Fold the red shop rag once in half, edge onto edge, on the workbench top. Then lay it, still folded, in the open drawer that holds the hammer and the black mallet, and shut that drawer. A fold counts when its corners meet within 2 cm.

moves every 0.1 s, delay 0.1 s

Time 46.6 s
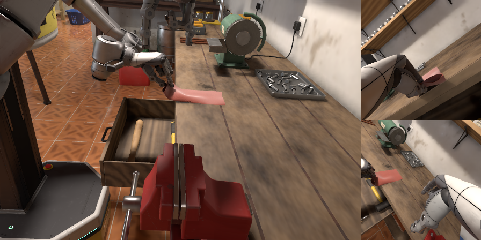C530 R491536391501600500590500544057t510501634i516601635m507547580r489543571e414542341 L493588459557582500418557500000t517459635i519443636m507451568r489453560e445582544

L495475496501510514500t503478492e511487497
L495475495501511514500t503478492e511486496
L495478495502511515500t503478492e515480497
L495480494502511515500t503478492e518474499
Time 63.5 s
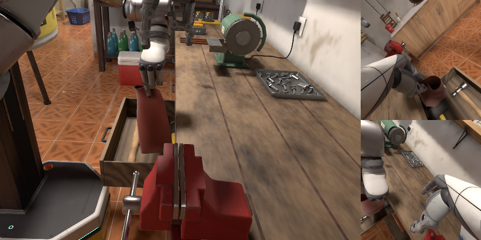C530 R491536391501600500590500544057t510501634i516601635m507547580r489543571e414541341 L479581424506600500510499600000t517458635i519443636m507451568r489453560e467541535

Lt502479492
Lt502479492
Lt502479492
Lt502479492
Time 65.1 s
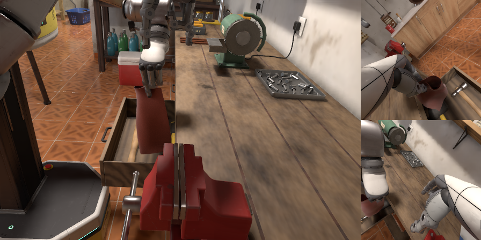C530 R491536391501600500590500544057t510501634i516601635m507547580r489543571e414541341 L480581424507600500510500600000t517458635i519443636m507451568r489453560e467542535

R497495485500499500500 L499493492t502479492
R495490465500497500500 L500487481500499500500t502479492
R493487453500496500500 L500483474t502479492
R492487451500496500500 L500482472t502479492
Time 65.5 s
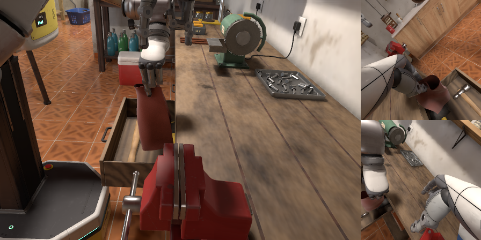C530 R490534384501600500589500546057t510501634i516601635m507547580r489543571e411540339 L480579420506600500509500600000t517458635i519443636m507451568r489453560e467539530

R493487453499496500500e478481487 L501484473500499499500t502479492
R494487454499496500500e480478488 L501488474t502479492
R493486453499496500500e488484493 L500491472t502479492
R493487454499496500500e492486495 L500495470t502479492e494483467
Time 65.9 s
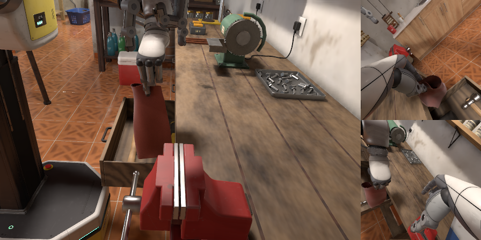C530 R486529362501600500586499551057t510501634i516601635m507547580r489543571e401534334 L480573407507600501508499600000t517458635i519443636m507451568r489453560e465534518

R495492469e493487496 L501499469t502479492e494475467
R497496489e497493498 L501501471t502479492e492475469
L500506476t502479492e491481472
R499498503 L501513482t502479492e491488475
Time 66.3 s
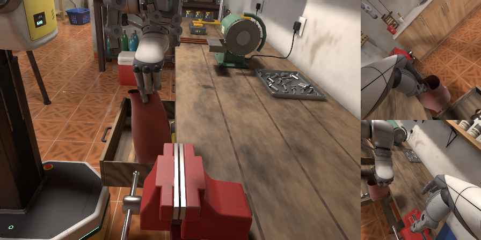C530 R484525348501600500584500554057t510501634i516601635m507547580r489543571e398529333 L480572392507600501508499600000t517458635i519443636m507451568r489453560e461522502

R499499502500500500500 L501519490t502479492e493496483
L500523497t502479492e496500490
L500523503t502479492e498501498
L499522508t502479492e500500503
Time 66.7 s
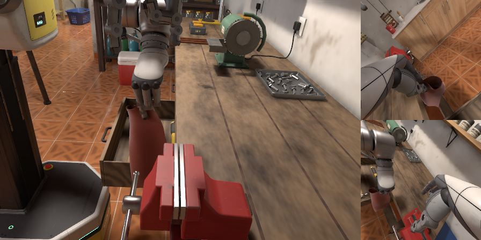C530 R484526349500600500584500554057t510501634i516601635m507547580r489543571e398529333 L480582388507600501508499600000t517458635i519443636m507451568r489453560e459521498

L498517518t502479492e506496511
L498512527t502479492e510495522
L498508531t502479492e511499527
L498506532t502479492e510501527
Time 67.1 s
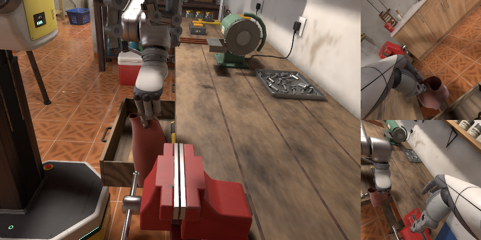C530 R484526349500600500584500554057t510501634i516601635m507547580r489543571e398529333 L481588394507600500508499600000t517458635i519443636m507451568r489453560e462519504

L497506532t502479492e508500529
L497506531t502479492
L497507531t502479492
L497509532500499500500t502479492
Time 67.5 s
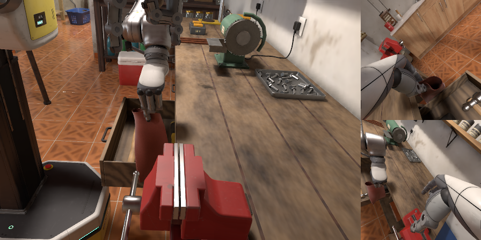C530 R484525349500600500584500554057t510501634i516601635m507547580r489543571e398529333 L481592409508600500508500600000t517458635i519443636m507451568r489453560e468519521

L497510533t502479492
L497511533501499499500t502479492
L497512532501499499500t502479492
L497512531500499499500t502479492
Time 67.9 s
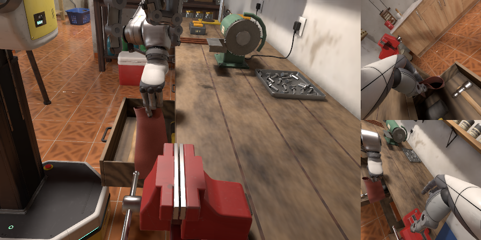C530 R484525349500600500584500554057t510501634i516601635m507547580r489543571e398529333 L481597423509600500506499600000t517458635i519443636m507451568r489453560e470522534

L497513531500499499500t502479492
L497514531500499499500t502479492e499508524
L497515530500499499500t502479492
L498516529500499499500t502479492
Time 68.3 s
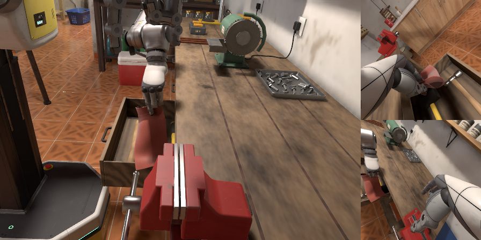C530 R484525349500600500584500554057t510501634i516601635m507547580r489543571e398529333 L481603436511599500505500600000t517458635i519443636m507451568r489453560e470526547

L498516528500499499500t502479492
L498517527500499498500t502479492
L498518526501499498500t502479492
L498518526501499499500t502479492
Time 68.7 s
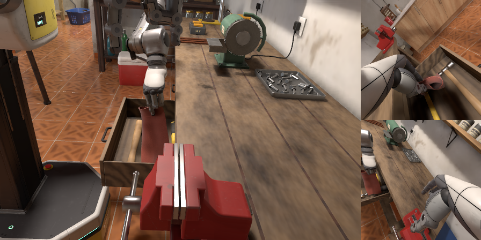C530 R484525349500600500584500554057t510501634i516601635m507547580r489543571e398529333 L481610448513599500503500600000t517458635i519443636m507451568r489453560e468533558

L498518525500499499500t502479492
L497518524500499498500t502479492
L497518524t502479492
L497518523500499499500t502479492
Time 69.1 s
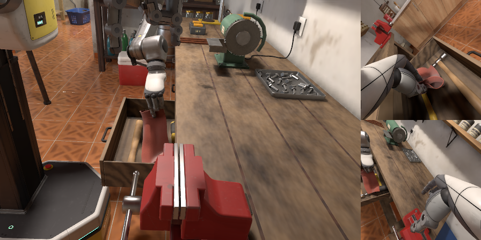C530 R484525349500600500584500554057t510501634i516601635m507547580r489543571e398529333 L481618457515599500502499600000t517458635i519443636m507451568r489453560e465538565

L498517521t502479492
L498518520500499500500t502479492
L498518520t502479492
L498518520500499499500t502479492
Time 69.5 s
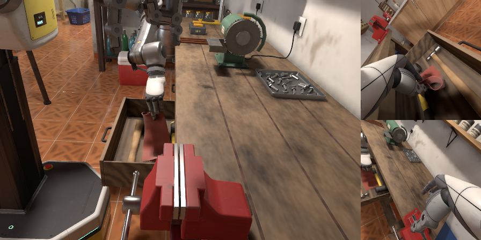C530 R484525349500600500584500554057t510501634i516601635m507547580r489543571e398529333 L481627467516599500500500600000t517458635i519443636m507451568r489453560e461545574

L498518521t502479492
L498518521t502479492
L499517520500499500500t502479492
L498517519t502479492
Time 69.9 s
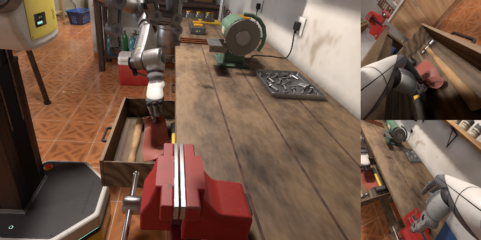C530 R484525349500600500584500554057t510501634i516601635m507547580r489543571e398529333 L481635476517599500499500600000t517458635i519443636m507451568r489453560e456550581

L498518520500499499500t502479492
L498518521t502479492
L498518520t502479492
L499517519t502479492
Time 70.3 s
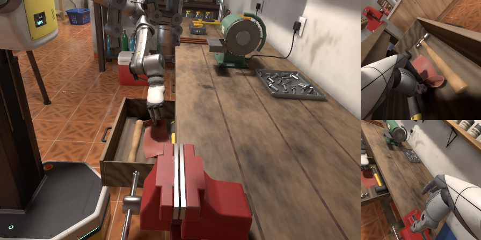C530 R484525349500600500584500554057t510501634i516601635m507547580r489543571e398529333 L481643484517599501498500600000t517458635i519443636m507451568r489453560e452554586

L499511514t502479492
L499504506t502479492
L499500501499499500500t502479492
Lt502479492
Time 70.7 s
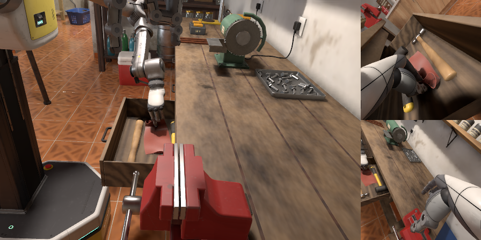C530 R484525349500600500584500554057t510501634i516601635m507547580r489543571e398529333 L481647489517599500498500600000t517458635i519443636m507451568r489453560e450555588

Lt502479492
Lt502479492
Lt502479492
Lt502479492
Lt502479492
R498498502 Lt502479492
Lt502479492
Lt502479492
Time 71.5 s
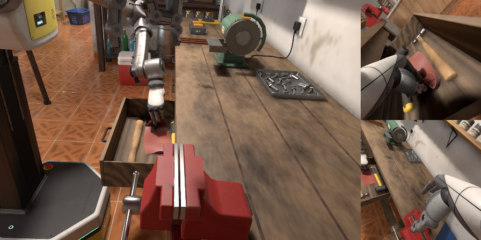C530 R484525349500600500584500554057t510501634i516601635m507547580r489543571e398529333 L481647489517599500497501600000t517458635i519443636m507451568r489453560e450555588

Lt502479492
Lt502480493i503521492m500500501
L499499501t501488496i501512496m500501504r500502503
L499499502t500495498i500504498m500501506r500501506
Lt500502499i500495499m500502509r500503508
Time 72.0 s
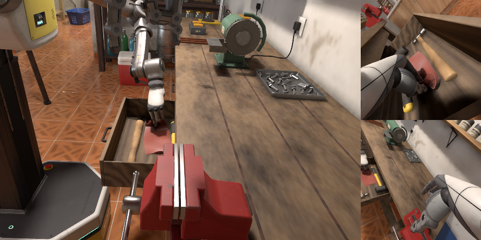C530 R484525349500600500584500554057t510501634i516601635m507547580r489543571e398529333 L481647489517599500497501600000t517460635i518443636m507452571r489455564e450555588

L499498502t501497499i500498500m500500507r500502507
L498494502t500500499i500495498m500500506r500501505
L497488502i500498500
L496482502t499504500i499495500
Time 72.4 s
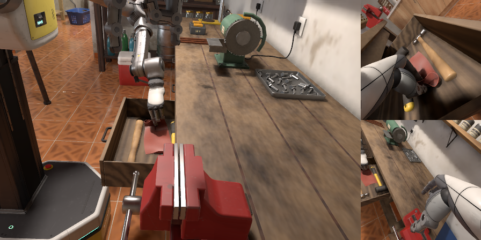C530 R484525349500600500584500554057t510501634i516601635m507547580r489543571e398529333 L481645490517599500497501600000t517459634i518439635m507453580r489456571e450554590

L494473499t499507500i499493500e506481504
L489461494t499509500i499491500
L485453490t498511500i499490500
L482449487
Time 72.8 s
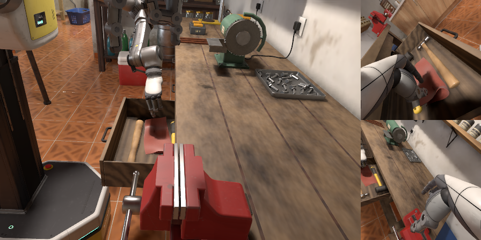C530 R484525349500600500584500554057t510501634i516601635m507547580r489543571e398529333 L477632488517598500497501600009t516468634i517431635m507453580r489456571e451548592

L477453484500500499500t500501500i500499500
L466467480500498496500t500499500i500500501
R499499501 L457481476499495492500t501496500i500502500
L452492475498493490500t500496499i500502499e488552483
